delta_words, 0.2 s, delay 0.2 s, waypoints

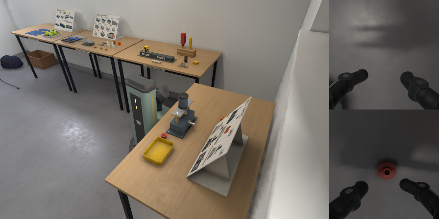R 681 1566 1352, 0 100 0, -66 0 -75, 40, tips 0 -30 145, 23 103 129, 0 28 147, -23 103 129. L -96 1419 1813, 0 100 0, 66 0 75, 41, tips 0 30 145, 23 -103 129, 0 -28 146, -23 -103 129. Base. Camera 1625, -2 60 80, 100 3 0

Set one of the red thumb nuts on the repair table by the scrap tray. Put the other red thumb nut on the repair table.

R down 5 near 2 tipaway 0 open 1t500500500i500500500m500500500r500501499 L up 1 tipaway 0 open 1t500501500i500500500m500500500r500500500 B501500500
